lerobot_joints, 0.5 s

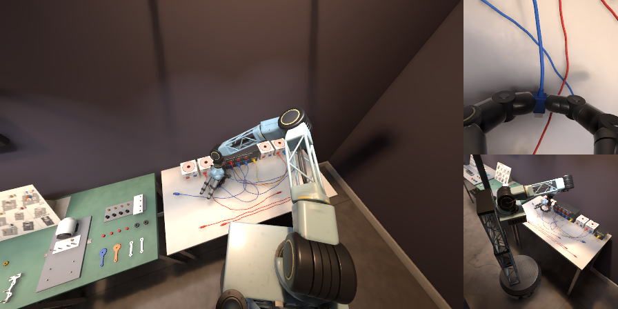R joints 5 84 52 99 -64 54 -70, 504 351 970, -34 0 -94, -77 57 28, 9, tips 0 -18 157, 30 120 161, 0 15 159, -30 126 155. Torso joints 849. Base. Head 6 53. Camera 14 210 1993, 60 6 -80, 10 -100 0
{"j1.pos": 5.1, "j2.pos": 83.7, "j3.pos": 51.9, "j4.pos": 98.6, "j5.pos": -63.8, "j6.pos": 53.7, "j7.pos": -69.9, "grip.pos": 6, "thumb_x.pos": 0.0, "thumb_y.pos": -18.0, "thumb_z.pos": 156.9, "index_x.pos": 30.3, "index_y.pos": 120.1, "index_z.pos": 161.1, "middle_x.pos": 0.0, "middle_y.pos": 14.6, "middle_z.pos": 159.4, "ring_x.pos": -30.3, "ring_y.pos": 126.0, "ring_z.pos": 155.5, "t1.pos": 849.2, "forward.pos": 0.0, "left.pos": 0.0, "turn_left.pos": 0.0, "pan.pos": 5.6, "tilt.pos": 52.7}

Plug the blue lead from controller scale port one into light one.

{"j1.pos": 1.8, "j2.pos": 80.5, "j3.pos": 46.7, "j4.pos": 97.9, "j5.pos": -70.5, "j6.pos": 39.4, "j7.pos": -45.7, "grip.pos": 0, "thumb_x.pos": 0.0, "thumb_y.pos": -2.1, "thumb_z.pos": 146.9, "index_x.pos": 30.3, "index_y.pos": 120.3, "index_z.pos": 161.1, "middle_x.pos": 0.0, "middle_y.pos": -12.8, "middle_z.pos": 140.9, "ring_x.pos": -30.3, "ring_y.pos": 125.3, "ring_z.pos": 155.9, "t1.pos": 850.4, "forward.pos": 0.2, "left.pos": 0.0, "turn_left.pos": 0.0, "pan.pos": 5.6, "tilt.pos": 52.7}
